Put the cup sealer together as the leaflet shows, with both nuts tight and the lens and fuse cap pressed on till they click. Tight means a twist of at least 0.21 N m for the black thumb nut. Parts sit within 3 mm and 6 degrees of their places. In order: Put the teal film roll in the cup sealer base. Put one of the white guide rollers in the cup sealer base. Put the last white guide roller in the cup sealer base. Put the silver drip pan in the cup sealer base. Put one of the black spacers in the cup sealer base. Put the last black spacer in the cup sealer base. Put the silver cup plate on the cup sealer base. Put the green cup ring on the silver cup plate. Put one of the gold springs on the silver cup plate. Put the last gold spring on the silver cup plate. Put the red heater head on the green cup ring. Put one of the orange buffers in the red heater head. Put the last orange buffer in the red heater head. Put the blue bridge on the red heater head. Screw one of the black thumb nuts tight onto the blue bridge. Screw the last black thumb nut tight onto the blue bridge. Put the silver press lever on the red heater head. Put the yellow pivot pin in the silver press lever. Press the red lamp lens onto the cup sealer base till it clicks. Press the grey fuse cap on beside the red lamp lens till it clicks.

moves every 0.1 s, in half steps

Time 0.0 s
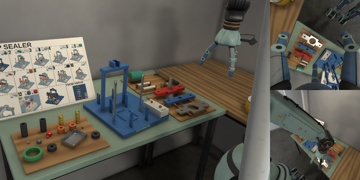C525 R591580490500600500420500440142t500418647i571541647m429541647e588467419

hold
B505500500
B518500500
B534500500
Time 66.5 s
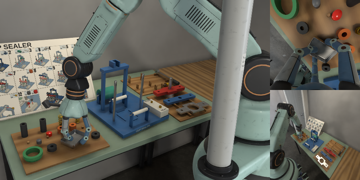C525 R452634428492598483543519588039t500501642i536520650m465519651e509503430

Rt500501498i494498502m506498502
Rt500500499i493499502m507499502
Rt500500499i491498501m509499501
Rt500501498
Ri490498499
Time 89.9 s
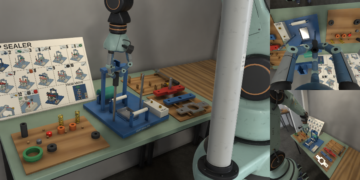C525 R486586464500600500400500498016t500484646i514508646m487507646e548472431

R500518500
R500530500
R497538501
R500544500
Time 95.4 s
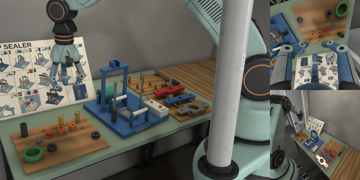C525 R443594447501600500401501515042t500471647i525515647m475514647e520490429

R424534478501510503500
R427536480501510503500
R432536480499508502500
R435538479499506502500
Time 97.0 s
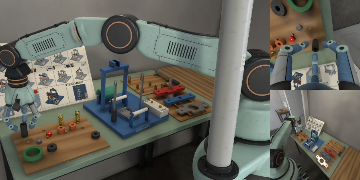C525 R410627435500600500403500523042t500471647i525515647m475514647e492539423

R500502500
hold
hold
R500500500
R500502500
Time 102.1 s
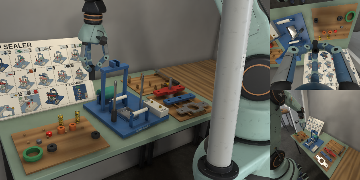C525 R468577456499600500400499501015t500486646i514508646m485508646e542474429

R575490546501488498500
R575496548499488497500
R574500550499488497500i486495493
R571504550501488498500
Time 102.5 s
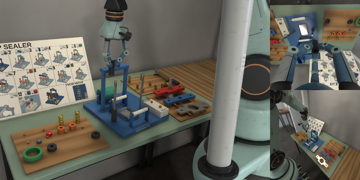C525 R484576466499600499400499492015t500486646i514508646m485508646e551471429

R571502550501488498500
R570502548501488498500
R567502544501490498500
R563506544501492498500
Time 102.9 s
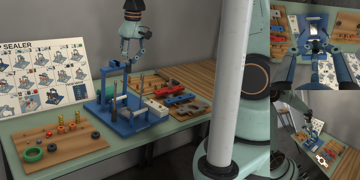C525 R500576477500600499401500483015t500486646i514508646m485508646e558469430

R555508543502494501500
R544510537
R536510531501500498500
R529508523
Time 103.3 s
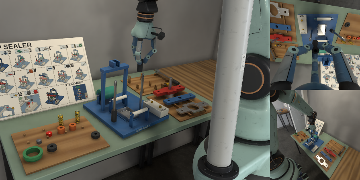C525 R510578485499600500402499481015t500486646i514508646m485508646e560468432

R522506518501500498500
R514504512
hold
hold
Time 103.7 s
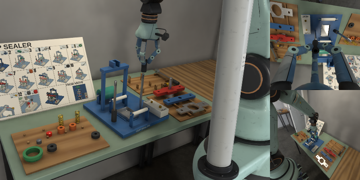C525 R513579488500600500402500481015t500486646i514508646m485508646e561468433

hold
R498500499
hold
R499502497501500503500
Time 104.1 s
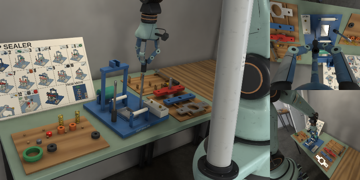C525 R513579488500600500402500481015t500486646i514508646m485508646e561468433

R499504497
R501504498
R500506500501500503500
R500508500
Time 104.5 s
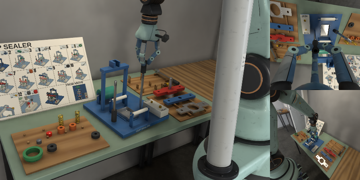C525 R513580487498600501402498481015t500486646i514508646m485508646e561468432

R500508500
R498508499
R498510499
R500510500
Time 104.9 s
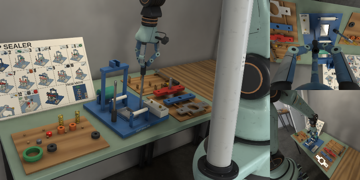C525 R513582487498600501402498481015t500486646i514508646m485508646e560469433

R500508500
R500508500
R500510500
R500508500
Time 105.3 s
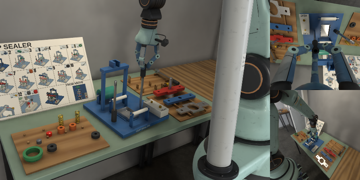C525 R513584487498600501402498481015t500486646i514508646m485508646e560469434

R500506500
R500506500
hold
hold
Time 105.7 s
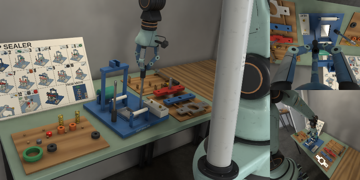C525 R513585487498600501402498481015t500486646i514508646m485508646e559469434

hold
R500508500
R500520500
R500530500
R500538500
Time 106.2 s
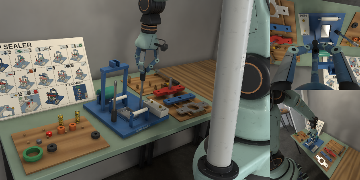C525 R513589487498600501402498481015t500486646i514508646m485508646e558470436

R502544501
R502546501
R501546498
R501546498
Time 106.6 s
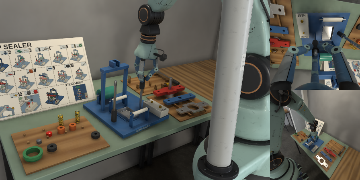C525 R513599487498600501402498481015t500486646i514508646m485508646e554474441

R500546500
R498544499
R498540499
R498536499
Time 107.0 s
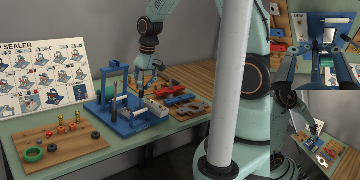C525 R513609487498600501402498481015t500486646i513508646m485508646e550478446

R497528501
R499520502t499509496i488495494
hold
hold
